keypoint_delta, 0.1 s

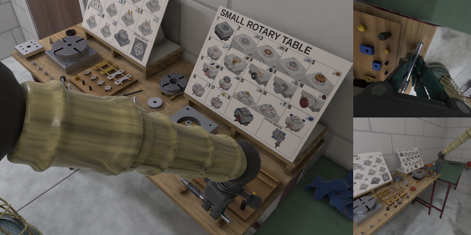R 96 740 409, -11 99 13, -73 0 -68, 11. Base. Camera 1650, 0 71 70, 100 0 0

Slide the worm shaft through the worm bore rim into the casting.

R479488498497499494510499513 B500500500
